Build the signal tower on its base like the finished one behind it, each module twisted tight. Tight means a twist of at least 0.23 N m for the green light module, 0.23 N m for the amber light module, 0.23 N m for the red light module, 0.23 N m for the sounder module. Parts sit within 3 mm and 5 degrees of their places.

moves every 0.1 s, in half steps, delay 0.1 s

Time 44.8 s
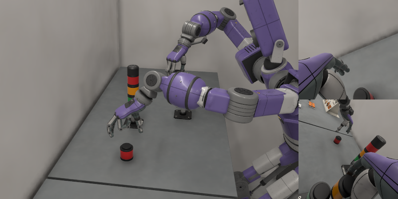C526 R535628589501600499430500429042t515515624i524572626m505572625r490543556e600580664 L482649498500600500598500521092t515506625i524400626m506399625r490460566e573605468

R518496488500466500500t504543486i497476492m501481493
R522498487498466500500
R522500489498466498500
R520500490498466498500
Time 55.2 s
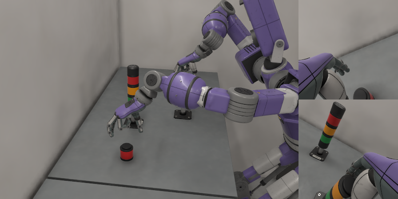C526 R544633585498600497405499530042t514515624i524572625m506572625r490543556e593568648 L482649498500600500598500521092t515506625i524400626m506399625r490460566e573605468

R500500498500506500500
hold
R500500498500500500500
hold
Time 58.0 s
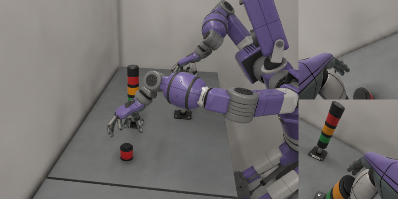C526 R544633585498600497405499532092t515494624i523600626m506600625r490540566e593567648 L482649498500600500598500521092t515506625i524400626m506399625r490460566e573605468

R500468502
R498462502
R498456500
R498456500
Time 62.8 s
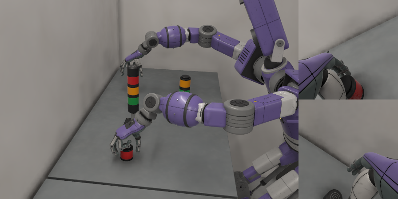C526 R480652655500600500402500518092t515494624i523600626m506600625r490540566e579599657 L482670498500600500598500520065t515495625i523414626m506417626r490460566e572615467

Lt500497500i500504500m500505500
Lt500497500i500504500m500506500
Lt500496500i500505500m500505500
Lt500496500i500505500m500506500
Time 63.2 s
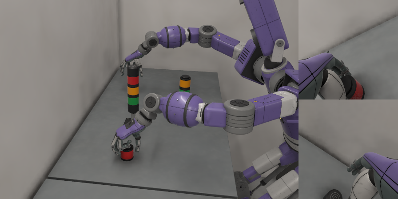C526 R480652655500600500402500518092t515494624i523600626m506600625r490540566e579599657 L482670498500600500598500520055t515491625i523419626m506423626r490460566e572615467

Lt500496500i500505500m500506500
Lt500496500i500505500m500506500
Lt500501500i500505500m500500499
Li500506500
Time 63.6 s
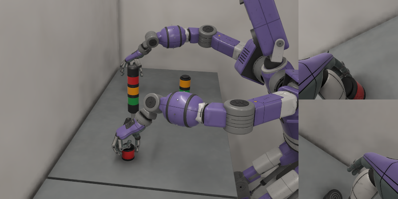C526 R480652655500600500402500518092t515494624i523600626m506600625r490540566e579599657 L482670498500600500598500520047t515489625i523426626m506428626r490460566e572615467

Li500506500
Lt500499500i500503500
Lt500490499i500503499m500503499r500500499
Lt501482498i500506498m500507498r500500497
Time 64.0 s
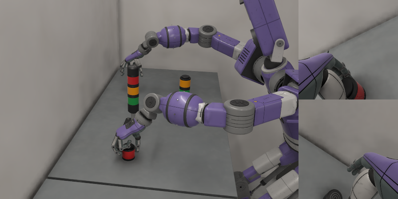C526 R480652655500600500402500518092t515494624i523600626m506600625r490540566e579599657 L482670498500600500598500520046t515490625i523429626m506428625r490460566e572615467

Lt501477497i499509498m500509498
L500496500t502475496i498513497m500511497r500500497
L500480500t503463490i498519494m500517494r500500497
L502462502t504460489i498521494m500519493
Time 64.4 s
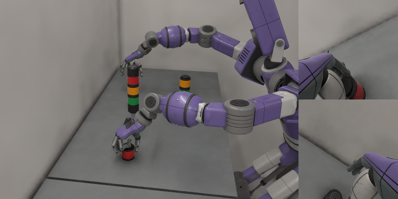C526 R480652655500600500402500518092t515494624i523600626m506600625r490540566e579599657 L482668498500600500598500520043t515487624i524429625m506429625r490460562e572614466

L507446505t504458487i497523493m499521492r500500497
L513442505500498500500t504461489i497521494m499520493e505468495
L520436506t503469493i497517495m499516495r500499497
L526434509m500515495
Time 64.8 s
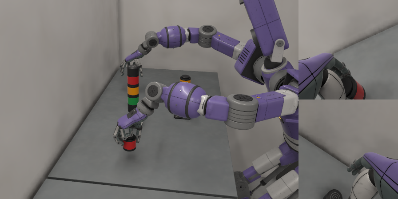C526 R480652655500600500402500518092t515494624i523600626m506600625r490540566e579600657 L485656499500600500598500521042t515487625i524430626m506429625r490459558e574608465

L530432514r500499498
L535430519500498500500r500499498
L543428528t503465491i498519495m500517494r500499499e513458495
L549428537500498498500t504461489i498521494m500519493r500499499
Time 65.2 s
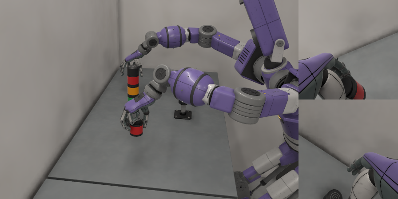C526 R480652655500600500402500518092t515494624i523600626m506600625r490540566e579600657 L492641503499600500598501522042t515487625i524430626m506429625r490458556e577601463

L556432543500498498500t504457487i497523493m499521492
L558436551
L559444557500498500500
R500502500 L556450564
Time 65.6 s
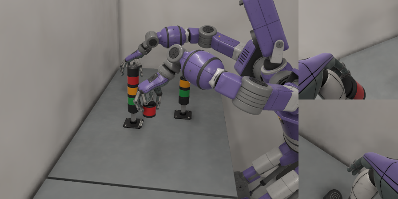C526 R480652655500600500402500518092t515494624i523600626m506600625r490540566e579600657 L505627514499600500597501523042t515487625i523430626m505430625r490457555e579593464

L556454572500498498500e496460529
L555458576
L552464581500498498500
L548472582
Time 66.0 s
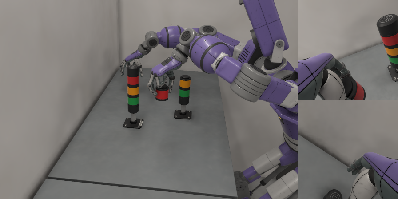C526 R480652655500600500402500518092t515494624i523600626m506600625r490540566e579600657 L515619528500600500597500525042t515487625i523430626m505430625r490457555e578587469

L546478584500498500500e487468556
L545482587500498500500t504460488i498521493m501518493
L540488582t503466492i498518495m501515495
L535492576500498498500t503462490i498520494m501517494
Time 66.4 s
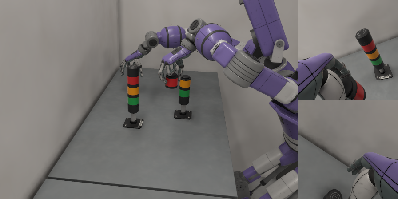C526 R480652655500600500402500518092t515494624i523600626m506600625r490540566e579600657 L526614548500600500597501526042t516487625i524430626m506430625r490457555e574580484

L528494576t504459487i497522493m500519492e493478565
L524494575t503466492i498518495m500516494
L522496565502498500500t503464490i497519494m500517493
L521498559t503466492i497518495m500516494
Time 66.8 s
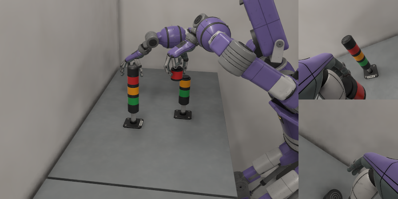C526 R480653655500600500402500518092t515494624i523600626m506600625r490540566e579600657 L532613564500600500596500527042t516487625i524430626m506430625r490457555e573576497

L517502552t503468492i497517495m499515494
L513504542
L507502523
L503500505
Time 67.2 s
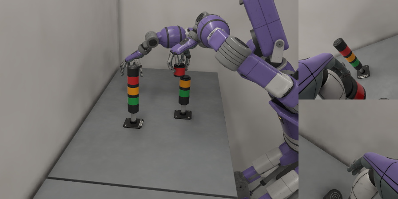C526 R480653655500600500402500518092t515494624i523600626m506600625r490540566e579600657 L535614572500600500596500528042t516487624i524430626m505430625r490457555e572576505

hold
L500500500
L500500502
L504500507
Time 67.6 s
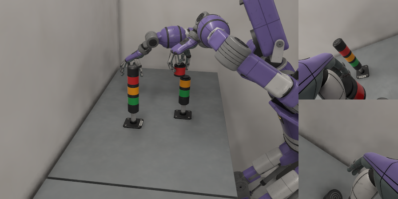C526 R480652655500600500402500518092t515494624i523600626m506600625r490540566e579600657 L535614573500600500596500528042t516487624i524430626m505430625r490457555e572576506

L509500512
L514500517498498502500
L519502523
L520506526
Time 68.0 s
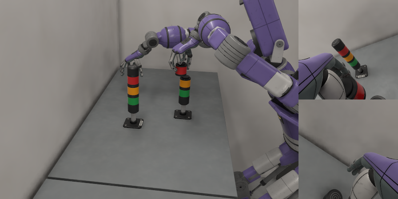C526 R480652655500600500402500518092t515494624i523600626m506600625r490540566e579600657 L538614576499600499596501528042t516487624i524430626m505430625r490457555e573575509

L520508528
L520510526e505494525
L519510523
L514512517t501468493
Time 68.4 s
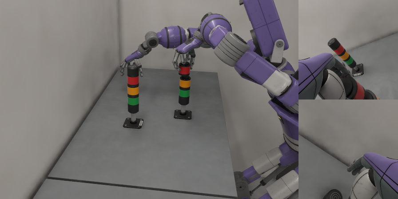C526 R480653655500600500402500518092t515494624i523600626m506600625r490540566e579600657 L542616582499600499596501529042t516487624i524430626m505430625r490457555e573574514

L509512512
L506508507
hold
L500500500
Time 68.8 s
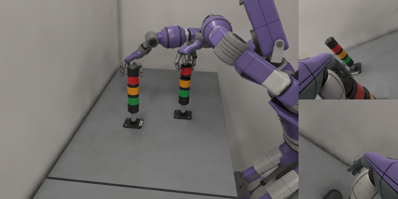C526 R480652655500600500402500518092t515494624i523600626m506600625r490540566e579600657 L543618583499600499596501528042t515487625i524430626m505430625r490457555e573575516

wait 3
L498502502
L497502505
L499504504
L500504502
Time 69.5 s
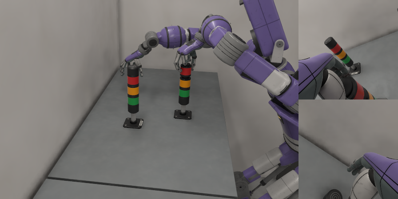C526 R480653655500600500402500518092t515494624i523600626m506600625r490540566e579600657 L543618584499600499596501528042t515487625i524430626m505430625r490457555e573575516

L500504500
L500504500
L500504500
L500504500
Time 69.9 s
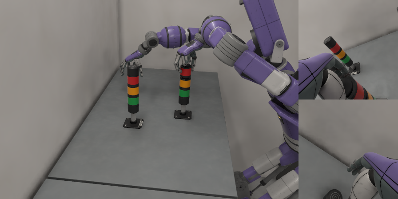C526 R480652655500600500402500518092t515494624i523600626m506600625r490540566e579600657 L543619584499600499596501528042t515487625i524430626m505430625r490457555e573576516

L500504500
L500506500
hold
L500504498
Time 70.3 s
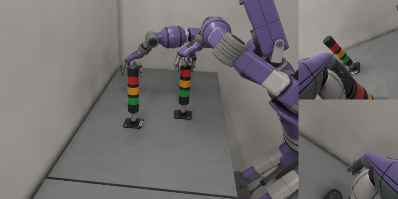C526 R480652655500600500402500518092t515494624i523600626m506600625r490540566e579600657 L543620584499600499596501528042t515487625i524430626m505430625r490457555e573576516

L500504498
L498504500
L498502498t503466492m500516494
L500504498t503467492m501515494
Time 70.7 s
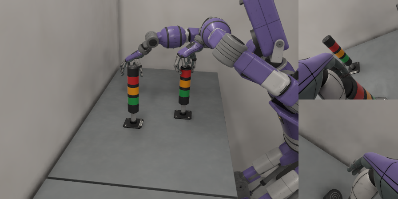C526 R480652655500600500402500518092t515494624i523600626m506600625r490540566e579600657 L543621584499600500596501528042t515488624i524431626m506430625r490457555e572577516

L500506500t503463491i498518495m500516494
L498508500498500500500t504460489i497520494m500518493
L498500500500500500500t504456486i497522492m499520491
L500500500500500500500
hold
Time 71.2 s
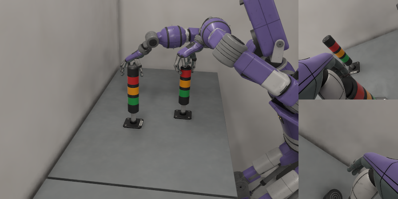C526 R480653655500600500402500518092t515494624i523600626m506600625r490540566e579600657 L543621584500600500596501528042t515487624i524431625m506431625r490457555e572577516

Li497522493
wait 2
L498500500498502500500t503464491i498519494m500516494r500499500
L498502500498508500500t503468493i498516495m501514495
L498504500500514500500
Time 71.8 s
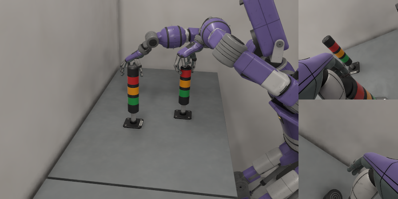C526 R480652655500600500402500518092t515494624i523600626m506600625r490540566e579600657 L543621584500600499596501527042t516487624i524431626m506430625r490457555e572577516

L498504500500518500500t503463491i497518495m500516494
L498504500500522500500t503459489i497520494m499518493
L498504500500524500500t503455487i497522493m499520492
L498504500500524500500
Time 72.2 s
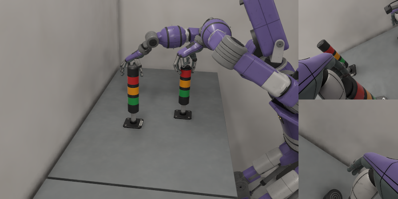C526 R480652655500600500402500518092t515494624i523600626m506600625r490540566e579600657 L543621584499600499599501511042t516488625i523431626m506431625r490456555e571578512

L498504500500524500500
L498504500500524500500t503456487
L498504500500524500500
L500504500500524500500
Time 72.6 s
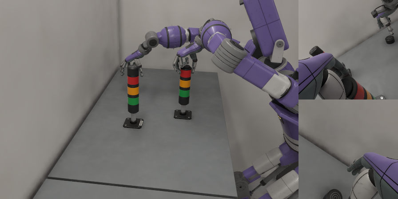C526 R480652655500600500402500518092t515494624i523600626m506600625r490540566e579600657 L543621585499600499600500494042t516488625i523431626m506431625r490456555e570580508

L500504500500524500500
L498504500500524500500
L498504500500524500500
L500504500500524500500
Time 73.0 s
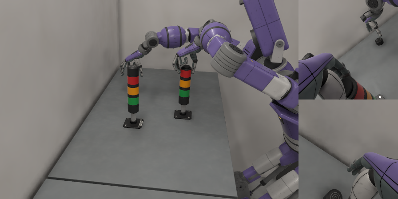C526 R480652655500600500402500518092t515494624i523600626m506600625r490540566e579600657 L543621585499600499597500476042t516488625i523431626m506431625r490456555e569582504

L498504500500524500500
L498506500500524500500
L500504500500524500500
L498504500500524500500
